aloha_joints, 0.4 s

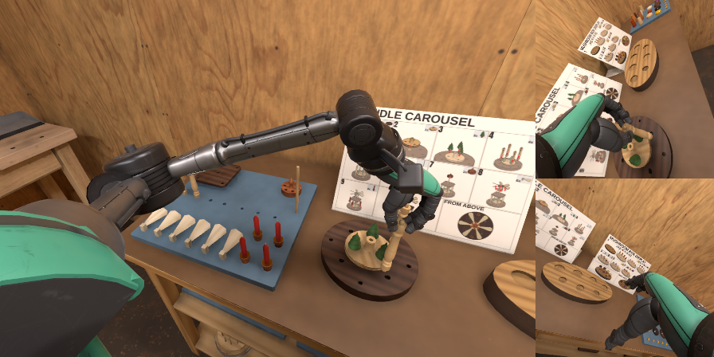R joints 110 113 -74 130 -92 67 -161, 382 -416 332, 25 0 -97, 97 0 25, 96, tips 15 -12 123, 21 106 124, 4 106 125, -13 107 122, -28 104 102. L joints 73 45 -62 114 71 -72 16, 476 57 186, 0 0 -100, -68 73 0, 10, tips 15 -34 124, 23 -58 125, 6 -60 125, -10 -42 56, -22 -42 51. Torso joints 287. Base. Head 36 32. Camera 109 53 508, 64 50 -58, 59 -80 -5
[1.274, 0.793, -1.074, 1.984, 1.234, -1.250, 0.276, 0.11, 0.015, -0.034, 0.124, 0.023, -0.058, 0.125, 0.006, -0.060, 0.125, -0.010, -0.042, 0.056, -0.022, -0.042, 0.051, 1.915, 1.967, -1.297, 2.264, -1.597, 1.172, -2.809, 1.00, 0.015, -0.012, 0.123, 0.021, 0.106, 0.124, 0.004, 0.106, 0.125, -0.013, 0.107, 0.122, -0.028, 0.104, 0.102, 0.287, 0.000, 0.000, 0.000, 0.636, 0.557]

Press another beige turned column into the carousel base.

[1.252, 0.758, -1.099, 1.950, 1.185, -1.217, 0.277, 0.00, 0.016, -0.044, 0.121, 0.023, -0.054, 0.124, 0.006, -0.055, 0.123, -0.010, -0.043, 0.056, -0.021, -0.041, 0.052, 1.915, 1.967, -1.298, 2.263, -1.597, 1.171, -2.810, 1.00, 0.015, -0.012, 0.123, 0.021, 0.106, 0.124, 0.004, 0.106, 0.125, -0.013, 0.107, 0.122, -0.028, 0.104, 0.102, 0.287, 0.000, 0.000, 0.000, 0.636, 0.557]
